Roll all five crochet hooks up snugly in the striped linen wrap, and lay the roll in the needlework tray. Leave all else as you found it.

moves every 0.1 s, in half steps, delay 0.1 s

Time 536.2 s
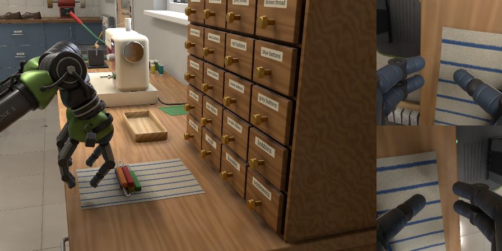C518 R446594452480598494407479471029t500476646i512523647m488523647e380565396 L437594480480598494593521529030t500524645i512477647m488477647e356566507

R496532499 L497532500t500501500i500500501m500500501
R491518497 L491520497t500501501i500499500m500499500
R481508493 L481510493
R466506490 L466506490
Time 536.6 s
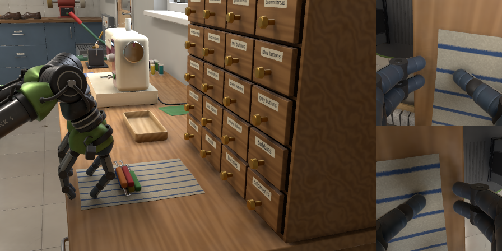C518 R446599452481598494406480471029t500477645i512523647m488523647e379565395 L437599480481598494594520529030t500524645i512477647m488477647e355566508

R453506486t500499500 L453506486t500501501
R446506484 L446506484t500502501
R443506482t500498501 L443506485
R449504484t500498501 L447506486
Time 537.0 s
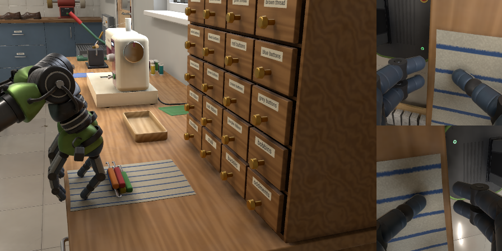C518 R440599450481598494406480471029t500477645i512523647m488523647e375564390 L432599478482598494594519529029t500523645i512477647m488477647e350565510

R457506484501500499500 L454506487501500499500t500502501
R467508488508500474500 L464508491508498474500t500502501
R474510489516502446500 L473512494517498447500t500503501
R480514492522502424500 L479516496523500426500
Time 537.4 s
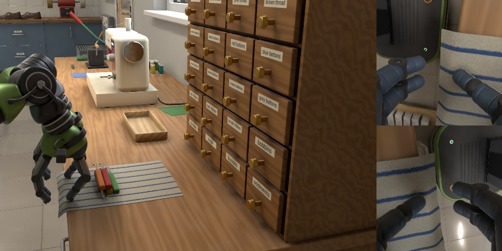C518 R434599448486599496405485471030t500476645i512523647m488523647e370562383 L425599476486599496594515530030t500524645i512477646m488477647e344565514

R483518492525500416500t500499501 L483518498527502416500t500502501
R490520496526496412500 L490520499529502412500t500501501
R494522500527494407500 L496520499527502410500
R502522504529494406500t500501500 L501520499527504407500t500499500
